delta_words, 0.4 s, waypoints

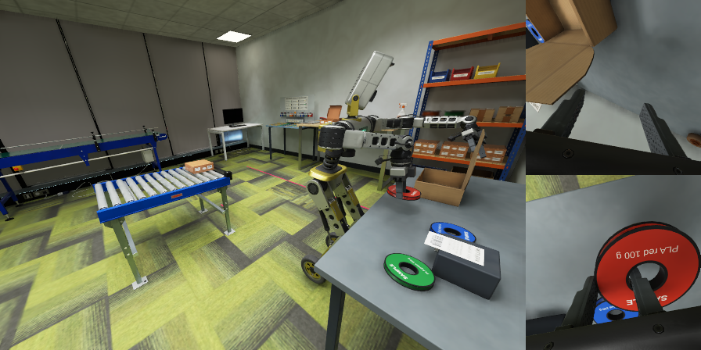R 545 384 687, 12 98 -13, 72 0 69, 40. L 1110 313 954, -26 64 -72, 86 49 12, 70. Base. Camera 1282, -2 36 93, 100 6 0

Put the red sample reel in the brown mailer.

R right 83 up 23 away 52 tipaway 0 close 40 L right 0 B500500500
